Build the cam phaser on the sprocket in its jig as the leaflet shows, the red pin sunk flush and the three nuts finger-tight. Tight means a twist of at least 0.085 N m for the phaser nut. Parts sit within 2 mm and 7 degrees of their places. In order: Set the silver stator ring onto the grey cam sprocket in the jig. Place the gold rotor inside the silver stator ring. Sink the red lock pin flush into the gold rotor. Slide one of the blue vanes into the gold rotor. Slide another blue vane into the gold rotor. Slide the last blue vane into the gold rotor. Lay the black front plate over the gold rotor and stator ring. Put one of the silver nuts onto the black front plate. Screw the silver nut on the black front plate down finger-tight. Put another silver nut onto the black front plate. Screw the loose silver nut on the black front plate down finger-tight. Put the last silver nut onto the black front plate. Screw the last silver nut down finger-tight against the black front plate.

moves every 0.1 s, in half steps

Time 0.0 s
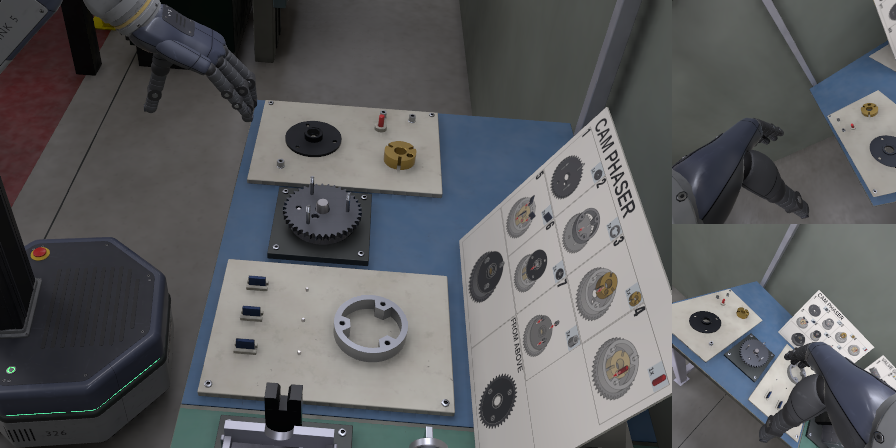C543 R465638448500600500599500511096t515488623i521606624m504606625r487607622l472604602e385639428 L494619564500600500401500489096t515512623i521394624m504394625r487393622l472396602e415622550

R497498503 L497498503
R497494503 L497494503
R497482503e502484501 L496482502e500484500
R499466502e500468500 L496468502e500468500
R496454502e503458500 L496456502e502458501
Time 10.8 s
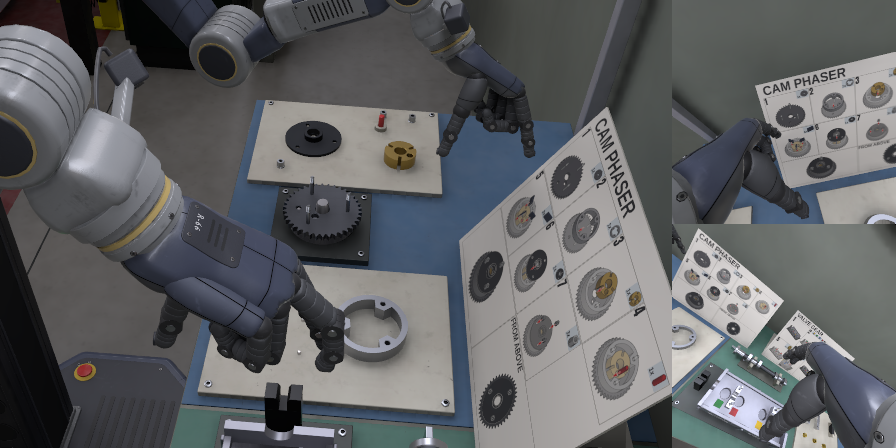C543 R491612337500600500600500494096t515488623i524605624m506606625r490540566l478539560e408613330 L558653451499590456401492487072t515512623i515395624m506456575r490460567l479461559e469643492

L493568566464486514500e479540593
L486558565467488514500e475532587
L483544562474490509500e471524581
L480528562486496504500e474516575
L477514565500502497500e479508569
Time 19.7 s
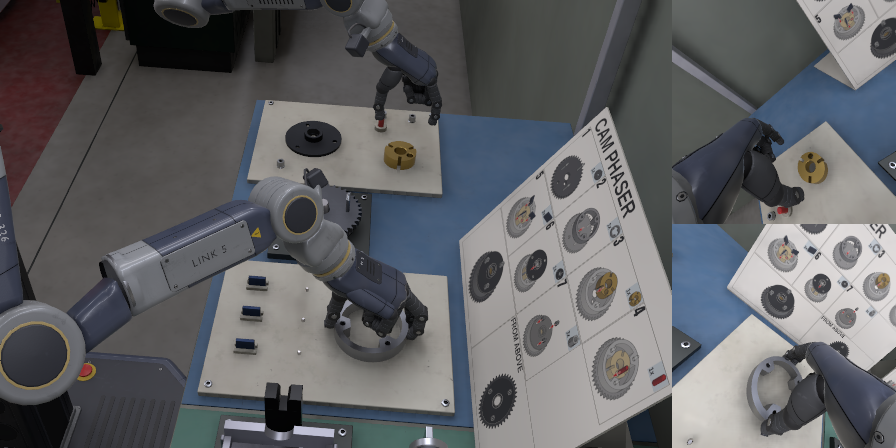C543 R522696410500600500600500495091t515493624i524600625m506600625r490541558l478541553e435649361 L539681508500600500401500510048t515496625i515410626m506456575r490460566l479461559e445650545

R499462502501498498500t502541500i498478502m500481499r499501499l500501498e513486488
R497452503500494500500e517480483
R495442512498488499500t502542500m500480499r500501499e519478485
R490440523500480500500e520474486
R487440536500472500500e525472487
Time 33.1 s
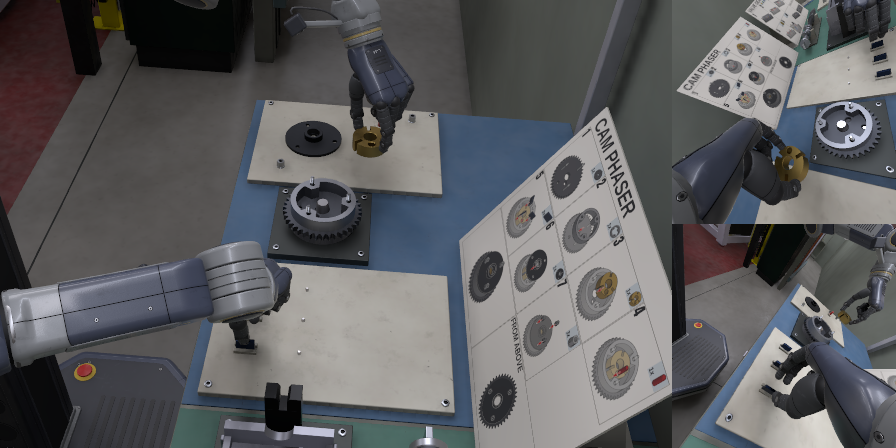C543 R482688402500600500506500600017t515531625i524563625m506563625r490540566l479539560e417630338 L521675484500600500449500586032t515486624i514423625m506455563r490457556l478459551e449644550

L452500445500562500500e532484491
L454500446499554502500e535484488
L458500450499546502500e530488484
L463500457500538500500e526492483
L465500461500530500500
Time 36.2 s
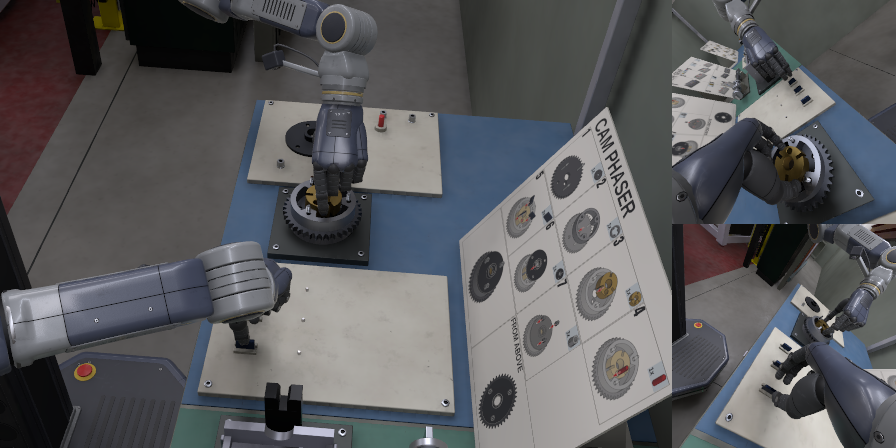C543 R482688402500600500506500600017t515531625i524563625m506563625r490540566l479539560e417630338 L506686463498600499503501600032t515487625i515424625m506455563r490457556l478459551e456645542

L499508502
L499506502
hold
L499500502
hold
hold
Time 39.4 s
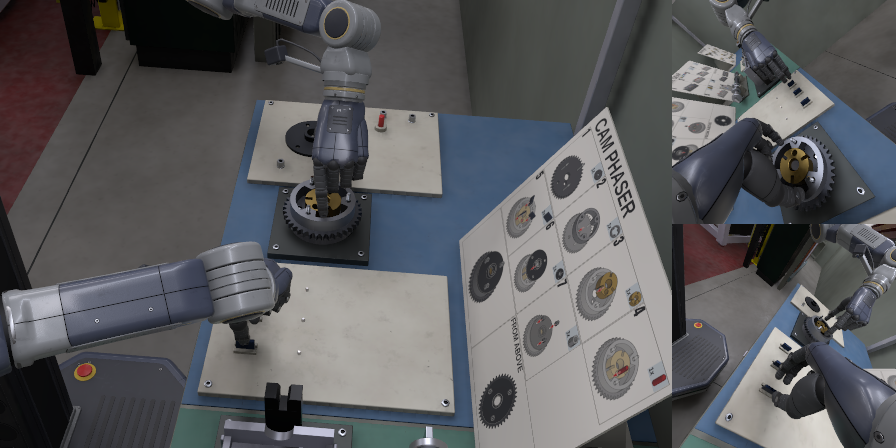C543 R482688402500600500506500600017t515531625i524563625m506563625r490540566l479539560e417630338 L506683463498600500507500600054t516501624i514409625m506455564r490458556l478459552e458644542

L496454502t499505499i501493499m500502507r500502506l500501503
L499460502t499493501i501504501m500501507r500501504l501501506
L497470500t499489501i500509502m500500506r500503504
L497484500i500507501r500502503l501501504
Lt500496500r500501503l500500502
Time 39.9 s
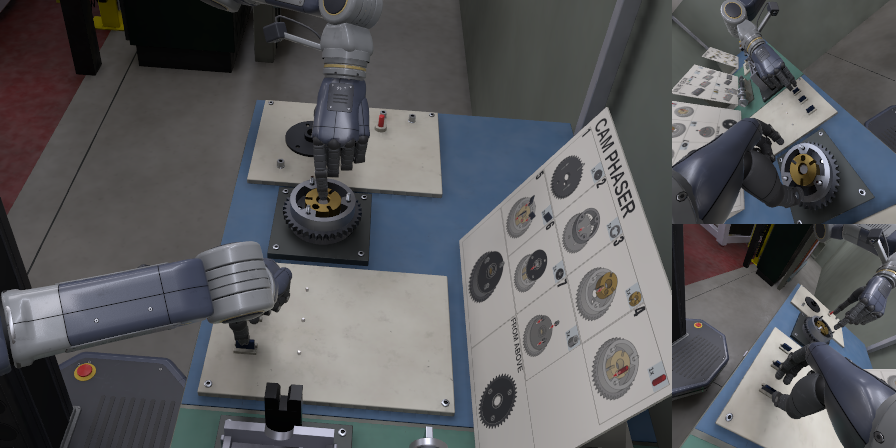C543 R482688402500600500506500600017t515531625i524563625m506563625r490540566l479539560e417630338 L506675463498600500507500600046t515495624i515412625m506456574r490461563l479461559e460641543

Lm500500501
Ll500500501
Lr500499501
Lr500499501
Lr500499501
L499500502r500500501
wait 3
Lt500502500i501497500m500500504
Lt500507501i504491501m499495523
Lt500513500i506489501m499472544
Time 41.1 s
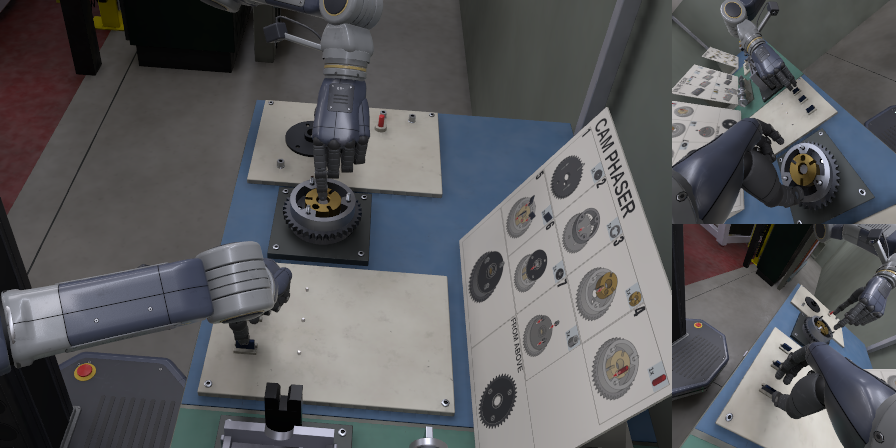C543 R482688402500600500506500600017t515531625i524563625m506563625r490540566l479539560e417630338 L506675463498600500507500600050t515497625i516408626m506457581r490460566l479461560e460641543

Lt500515498i506489499m500448544
Li505491498m501445527
Lm502462508
Lm501483500
Lt500501500
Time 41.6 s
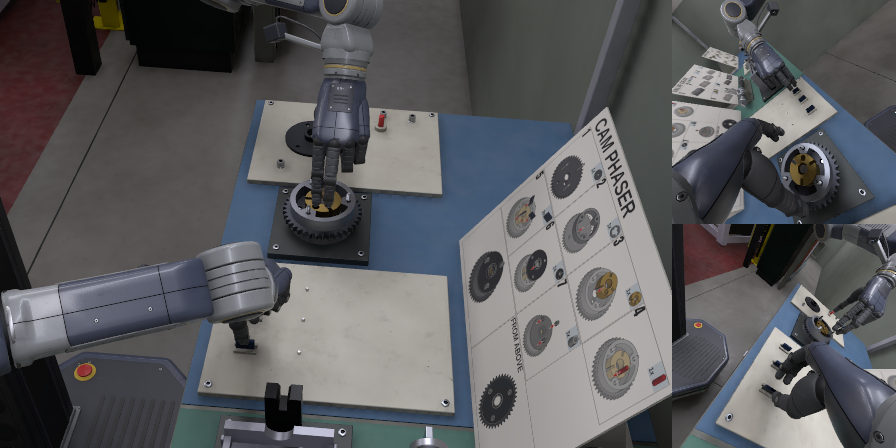C543 R482688402500600500506500600017t515531625i524563625m506563625r490540566l479539560e417630338 L506675463498600500507500600096t515512623i523394624m506396626r490460566l479461560e460641543

hold
L499498504t500492502i500503501m500503500
L504500520498496499500t500482502i500512501m500512500e494496513
L511504536498488499500t500484501m500512500
L519506554498478499500t500488500i501512500m500512500
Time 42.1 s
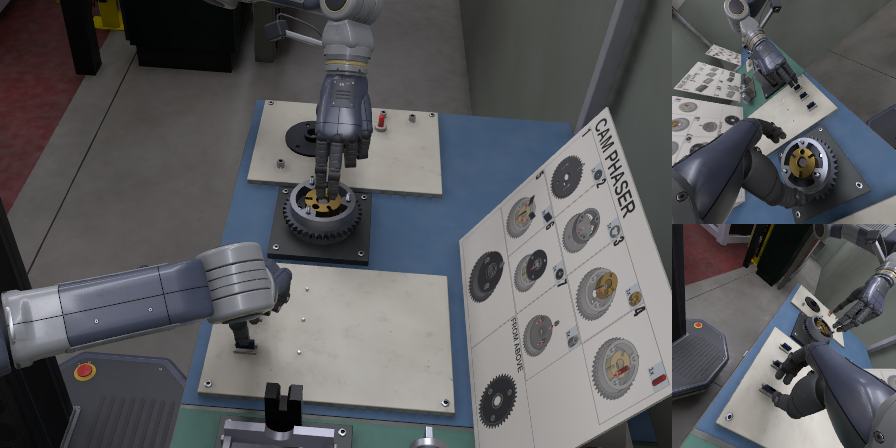C543 R482688402500600500506500600017t515531625i524563625m506563625r490540566l479539560e417630338 L507676467499600499502501600079t515498625i523405626m506404625r490460566l479461560e458641546

L524506566499472502500t500490500i501511500m500512500
L531508580499462502500t500486500i500512500m500512500
L534510591498452499500t500485500i500511500m500512500
L535512597498446499500i500512500m500512500e441516525
L536516598498442499500t500491500i500512500m500512500e444514518
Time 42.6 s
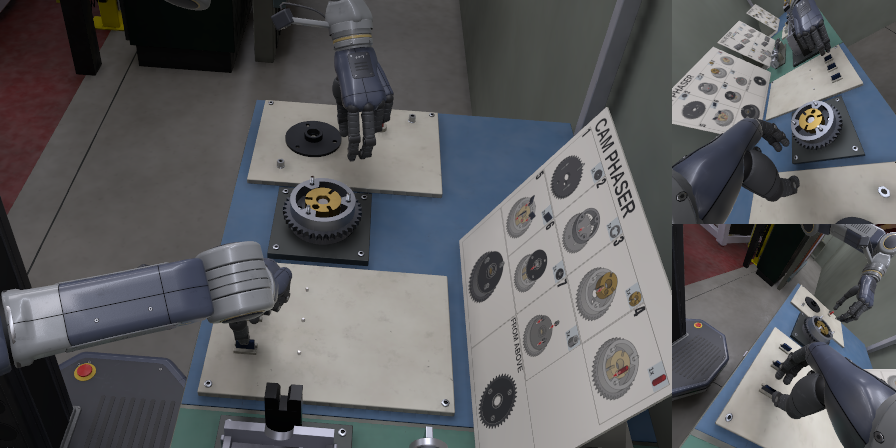C543 R482688402500600500506500600017t515531625i524563625m506563625r490540566l479539560e417630338 L516679489500600497463503593043t515480625i524422626m506422625r490460566l479461560e443646552

L538520597500442497500t500492500i500513500m500512500e448518508
L537524594500444497500t500498499i500502499m500501499e456518501
L534524586500452497500t500499500i500503500m500502500
L529524579501460498500t500498500i500502500m500502500
L526520568501468498500t501491498i499507499m500507499r500499498l500500498
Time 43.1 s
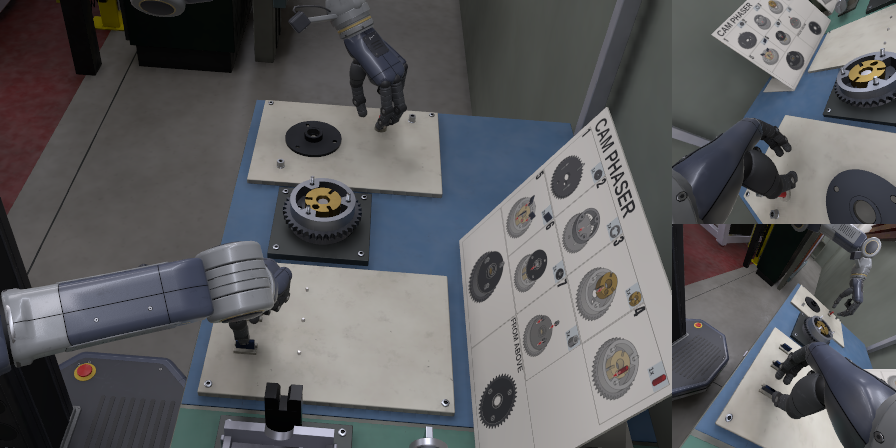C543 R482688402500600500506500600017t515531625i524563625m506563625r490540566l479539560e417630338 L526685515503600497423504564028t515474624i524432625m506431625r490460566l479461560e432650552

L521516558501478498500t500498500i500503500m500503500r500500501l501500500
L514512544501488498500t500495499i500503500m500502500r499500500l500500499
L512508535t499503501i500499501m500499501r500500501l500500501
L507504519i500499500
L502502504500500500500
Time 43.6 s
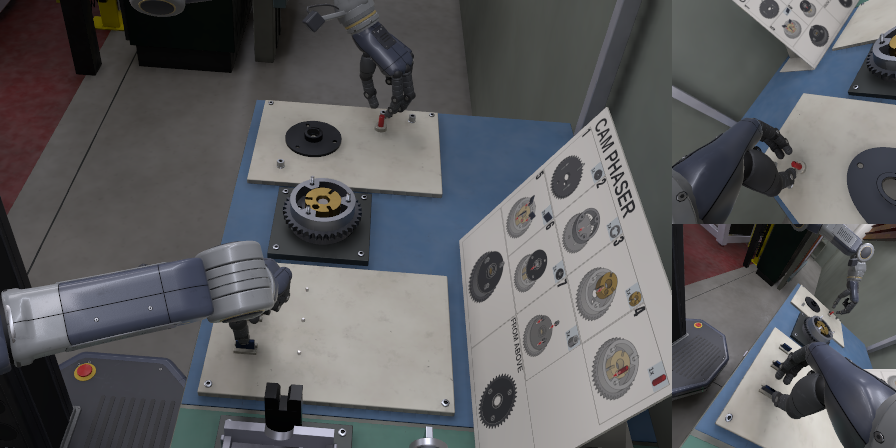C543 R482688402500600500506500600017t515531625i524563625m506563625r490540566l479539560e417630338 L530689526504600497417505555021t515471624i523435626m506434625r490460566l478461559e432650553

hold
Lt500501500
L497498500
hold
L496504499
L494514498
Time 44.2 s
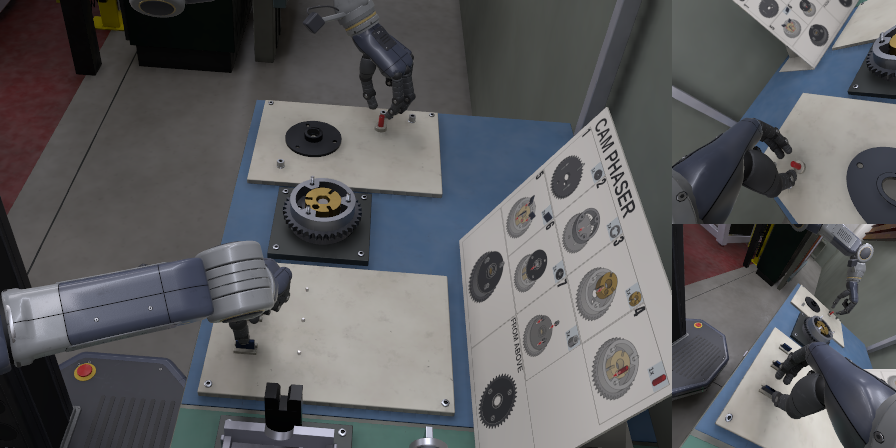C543 R482688402500600500506500600017t515531625i524563625m506563625r490540566l479539560e417630338 L530690526504600497417505555023t515472624i524434625m506434625r490460566l478461560e432650553

L494520498e496502499
L497518500
L499512502
hold
hold
Lt500497500i500503500m500504500
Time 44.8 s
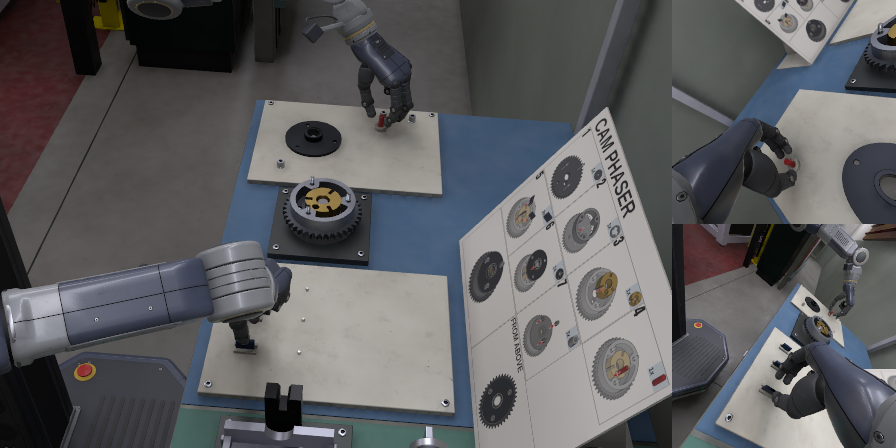C543 R482688402500600500506500600017t515531625i524563625m506563625r490540566l479539560e417630338 L530693526504600497417504555023t515472624i524434625m506434625r490460566l478461560e431651552

Lt500495500i500505500m500505500
Lm500505500
Lt500496500i500505500m500505500
Lt500496500i500505500m500505500
Lt500496500i500505500m500506500
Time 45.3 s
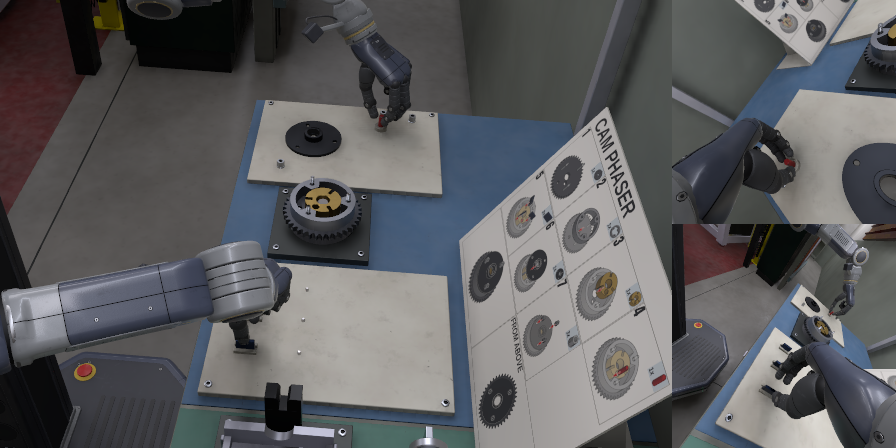C543 R482688402500600500506500600017t515531625i524563625m506563625r490540566l479539560e417630338 L530693526504600497417504555010t515466624i524441625m506441626r490460566l478461560e431651552

Lt500496500i500505500m500506500
Lt500496500i500505500m500506500
Lt500499500i500505500m500503500
Lt500496499i499501499m500502499
Lt501492497i499502498m500503497r500500497l501500498
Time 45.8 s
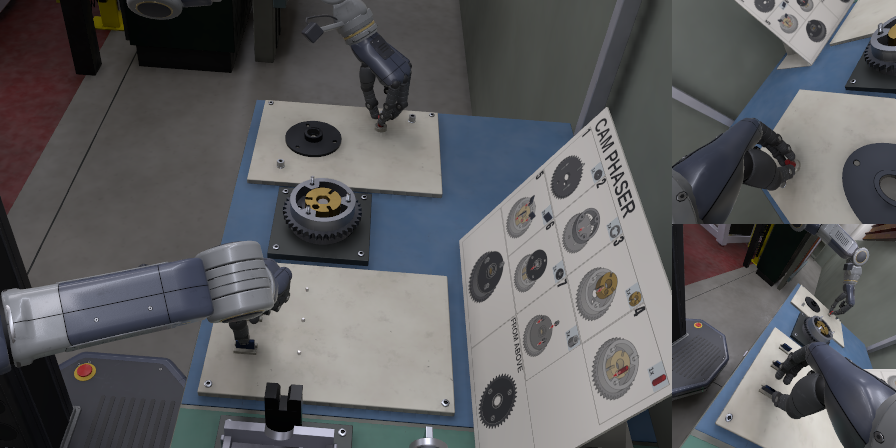C543 R482688402500600500506500600017t515531625i524563625m506563625r490540566l479539560e417630338 L530693526504600497417505555003t515464625i524447626m506447626r490460566l478461560e431651552

hold
Lt501491498i499504499m499504498r500500497l501500497
Lt500493498i499505499r500500497
Ll500500498
Lt500496499m500502500r500500497l500500498
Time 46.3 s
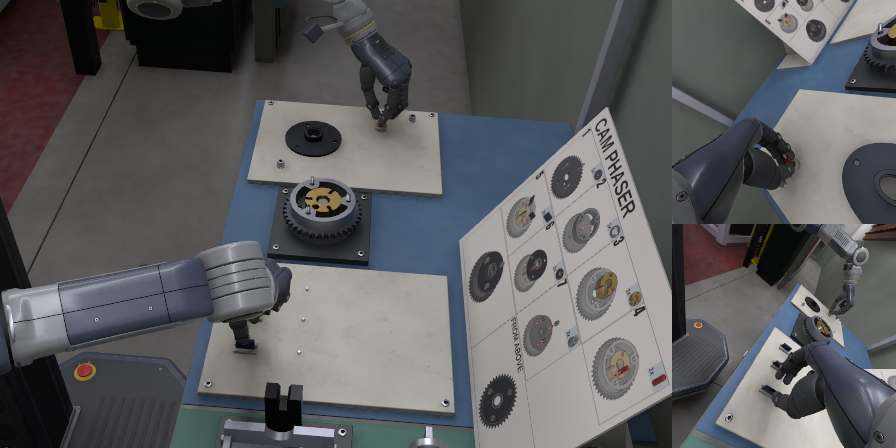C543 R482688402500600500506500600017t515531625i524563625m506563625r490540566l479539560e417630338 L530693526504600497417504555000t515462624i524445626m506448625r490460561l479461556e431651552

Lr500499498l500499498
hold
L497488500t501494498
L497474500
L497462500
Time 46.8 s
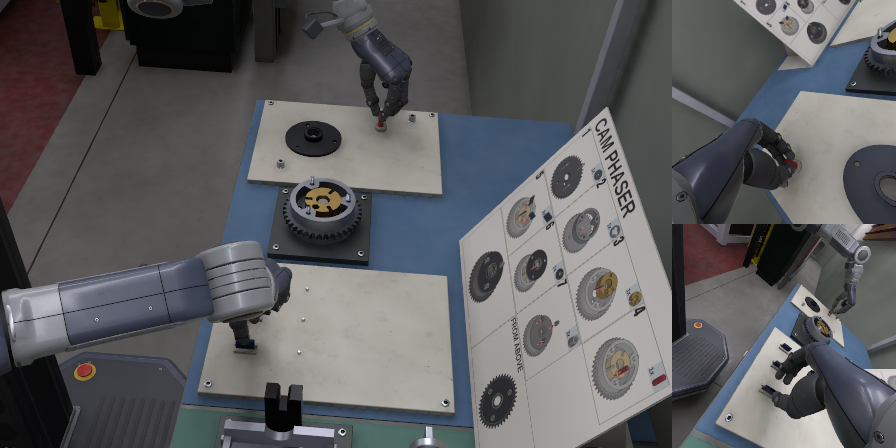C543 R482688402500600500506500600017t515531625i524563625m506563625r490540566l479539560e417630338 L530691526504600497417505555001t515462624i524446626m506448626r491459560l479460554e431650553

L497454497
L493446486
L487442473
L479444457
L471452442e505496504
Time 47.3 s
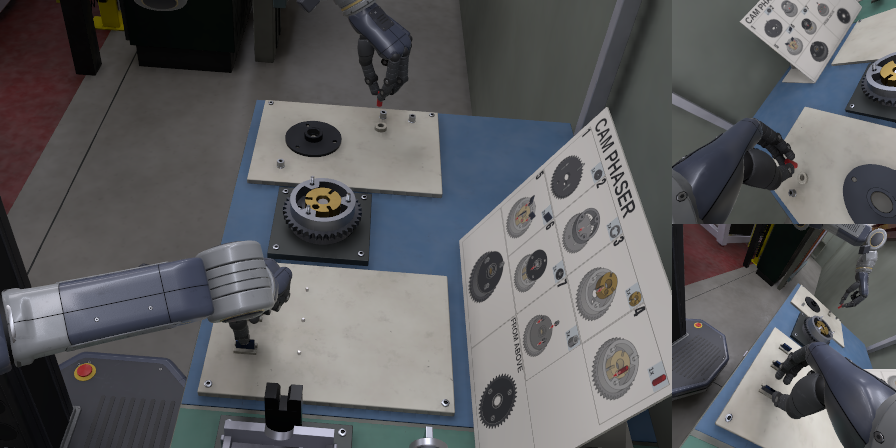C543 R482688402500600500506500600017t515531625i524563625m506563625r490540566l479539560e417630338 L527676520504600497417505555001t515462624i524446626m506448626r491459560l479460554e433648555

L464470423e502506494
L460490412t500494498m500502499r499499500e499516480
L457500406t500493498i499505498r499499499l500500499e498522472
L457500406e502522470
L457500409r500499498l500499498e507518471
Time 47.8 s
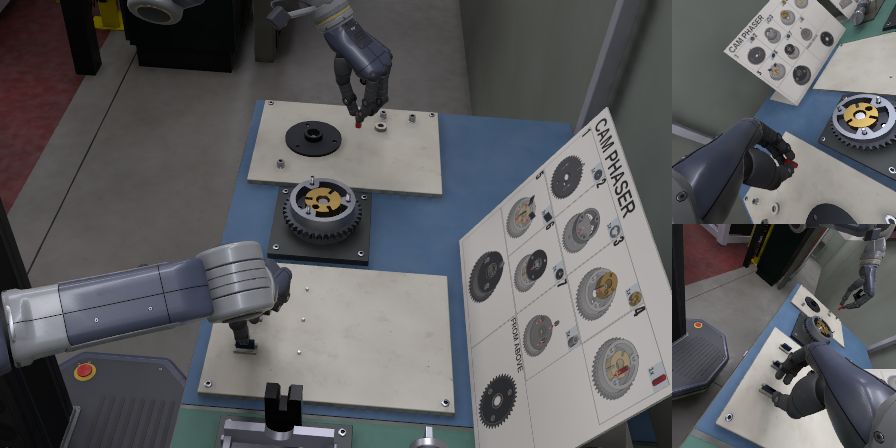C543 R482688402500600500506500600017t515531625i524563625m506563625r490540566l479539560e417630338 L517673496504600497417505555000t514462624i524446625m506448626r490458559l478460554e433653549

L460500415
L465500422t501493498
L465500427t501494498
L467500434t501495499i499504499m500501499r500500501l500500501
L471500440
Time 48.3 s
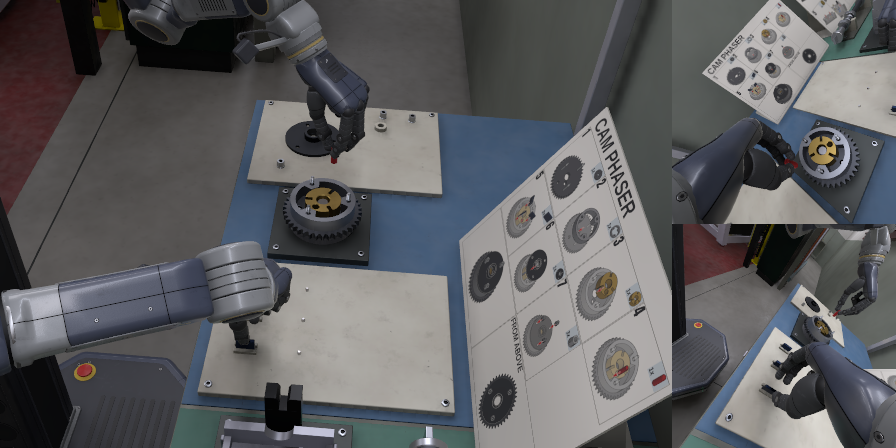C543 R482688402500600500506500600017t515531625i524563625m506563625r490540566l479539560e417630338 L508673474504600497417504555000t515462624i524446626m506448625r490458558l478459552e436656541

L472502444l501501501
L475502449r500501501l501501501e519502482
L479506457e513502485
L484512467e505504486
L489518479
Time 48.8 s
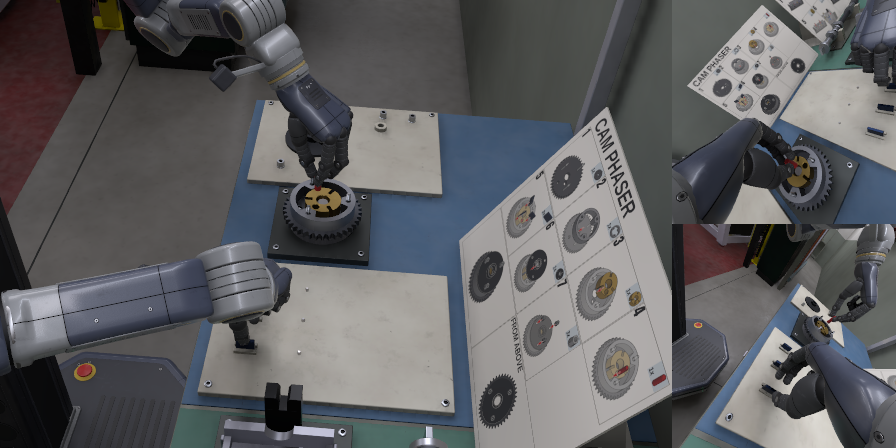C543 R482688402500600500506500600017t515531625i524563625m506563625r490540566l479539560e417630338 L502675460504600497417504555001t515462625i524446626m506447625r490459559l479460554e439658536

L494524492
L497524500
L499518502
L497508503
hold
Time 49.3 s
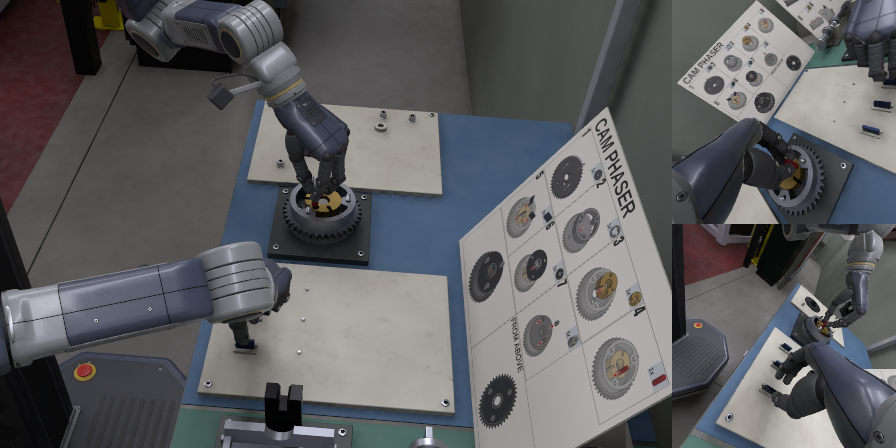C543 R482688402500600500506500600017t515531625i524563625m506563625r490540566l479539560e417630338 L502680459503600497417504555001t515462625i524446626m506447625r490459559l479460554e436659534

hold
L499500502
L500500503
L500500503499500502500
L499502502
L499504502
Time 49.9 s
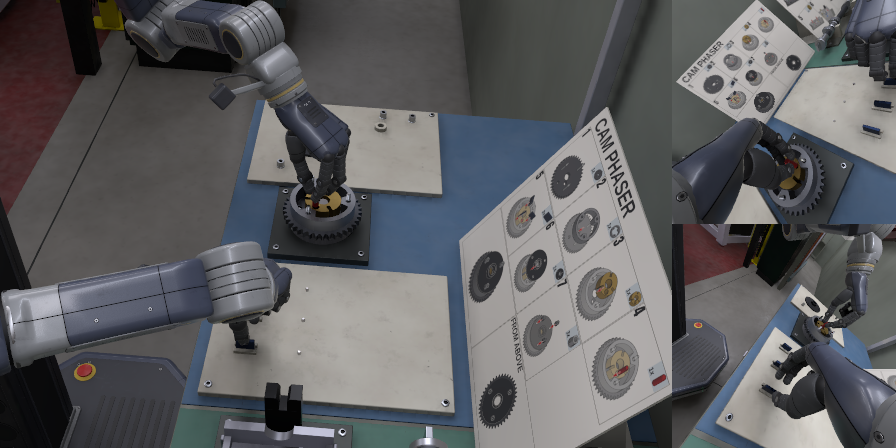C543 R482688402500600500506500600017t515531625i524563625m506563625r490540566l479539560e417630338 L502681459503600497417504555001t515462625i524446626m506447625r490459559l479460554e436659534

L499504502
L497504500
L496506502
L497504503
hold
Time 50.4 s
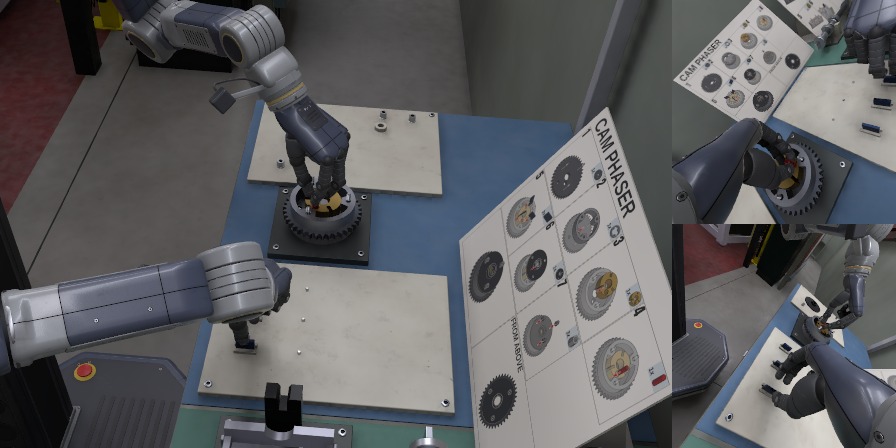C543 R482688402500600500506500600017t515531625i524563625m506563625r490540566l479539560e417630338 L502682459503600497417504555001t515462625i524446626m506448625r490459559l479460554e435660534

hold
L499504502
L499512502
L497512500
L497510500t502494498
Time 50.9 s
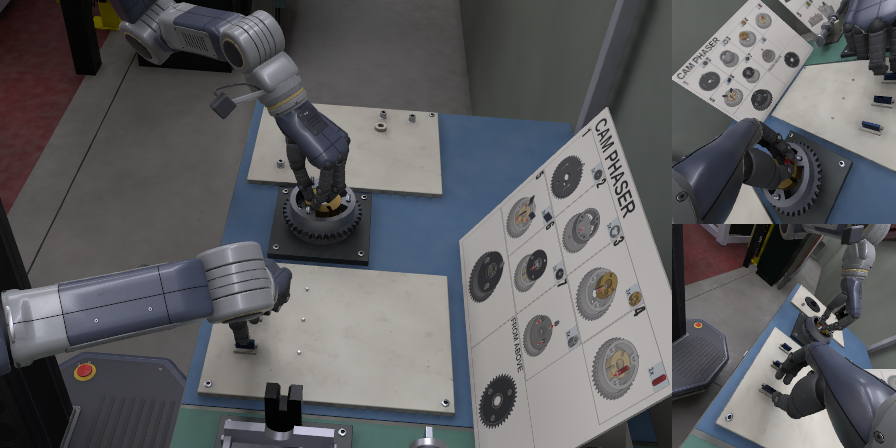C543 R482688402500600500506500600017t515531625i524563625m506563625r490540566l479539560e417630338 L502684459503600497417504555001t515462625i524446626m506448625r490459559l479460554e433660534

hold
hold
hold
Lt501497499i499502499m500501500
Lt500500501i500501500m500500501
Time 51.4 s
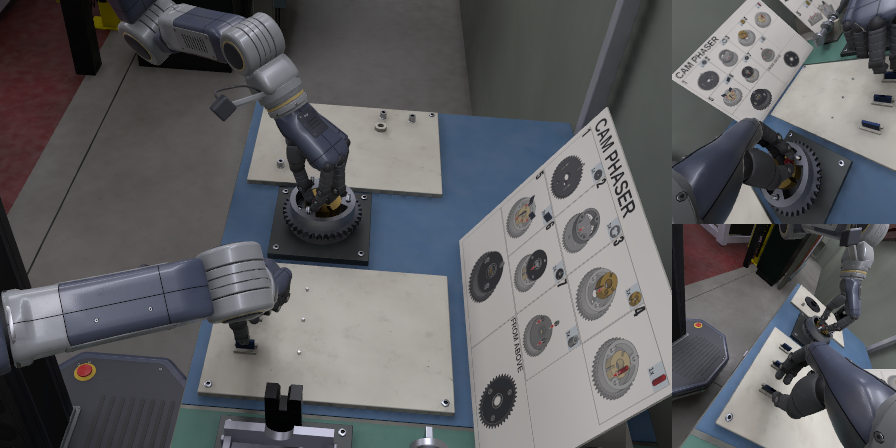C543 R482688402500600500506500600017t515531625i524563625m506563625r490540566l479539560e417630338 L502685459503600497417504555001t515462624i524446626m506447625r490459559l479460554e433661534

Lt500502500i500498500m500498500
Lt500503500i500497500m500497500
Lt500504499i500496499m500495499
Lt500505500i500493500m500492500r500500502l500500501
Lt500503500i500495500m500493500l500500503
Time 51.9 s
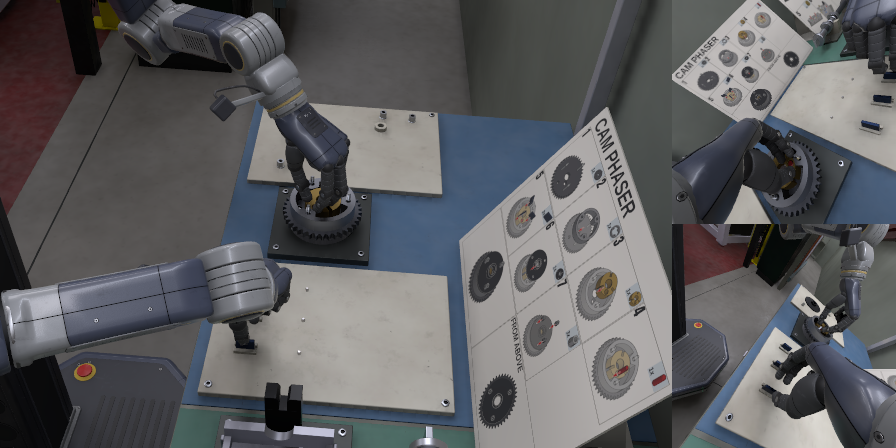C543 R482688402500600500506500600017t515531625i524563625m506563625r490540566l479539560e417630338 L502685459503600497417504555013t515468624i524440626m506441625r490459560l479460554e433661534

Li499497500m500496500
Lr500500502l500500503
Lr500500502
hold
Lr500500502l500500501
Lr500500502
Ll500501501
Lr500501502
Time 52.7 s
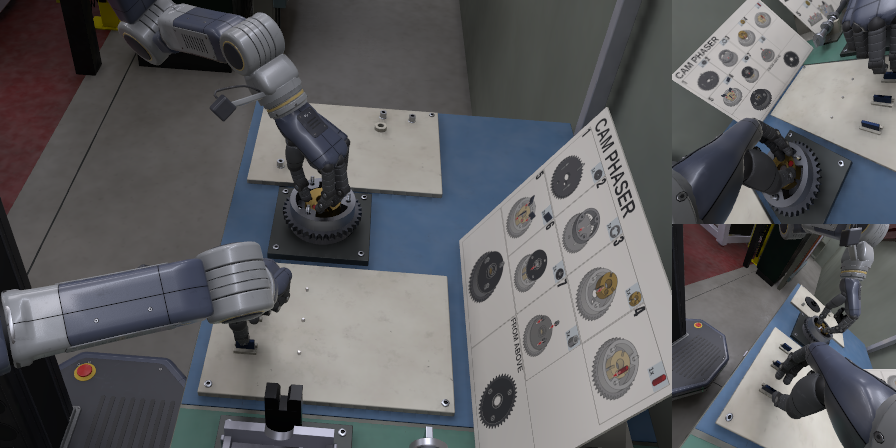C543 R482688402500600500506500600017t515531625i524563625m506563625r490540566l479539560e417630338 L502685459503600497417504555015t515468624i523438625m506438625r490459565l478460559e433661534

L497488503t500508500i500492500m500491500
L497470503t500516500i500484500m500484500l501500501
L498462517
L498466541e499492523
L497480570e474494533
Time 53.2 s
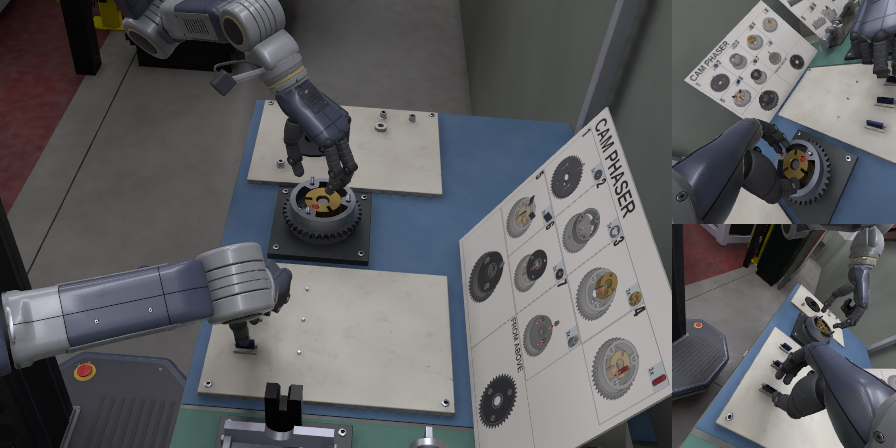C543 R482688402500600500506500600017t515531625i524563625m506563625r490540566l479539560e417630338 L502678465503600497417504555046t515484624i524423625m506423625r490460566l479461560e434659536

L497496591502500501500
L498504605
L499506608503498503500
L499508608
L498508605503500503500e456476541
